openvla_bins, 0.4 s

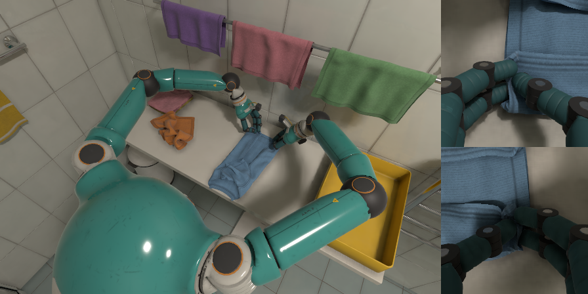R 225 -20 1001, -35 25 90, 63 -65 42, 0, tips 0 -7 143, 12 8 145, -12 10 145. L 145 -72 1043, 46 70 54, -57 70 -43, 0, tips 0 6 143, 12 -6 145, -12 -8 145. Base. Camera 1667, -2 -61 -79

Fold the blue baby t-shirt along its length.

125 125 118 143 143 131 0 128 126 129 128 129 128 128 128 128 126 124 119 148 128 109 0 128 129 129 128 127 129 128 127 128 128 128 128
